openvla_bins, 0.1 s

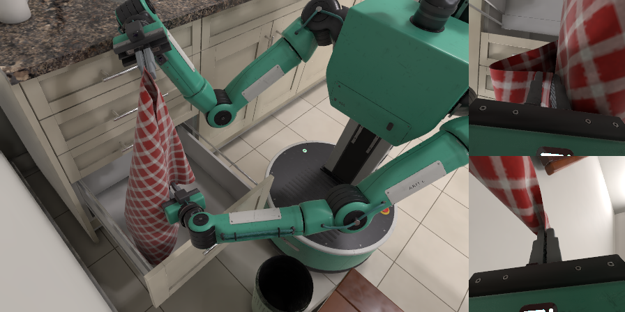R -171 -164 627, 28 80 -54, 94 -34 -1, 2. L -192 97 952, -54 -45 71, -84 35 -41, 14. Camera 1353, 11 -64 -76

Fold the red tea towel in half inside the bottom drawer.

128 128 128 128 128 128 0 129 127 128 128 128 128 32
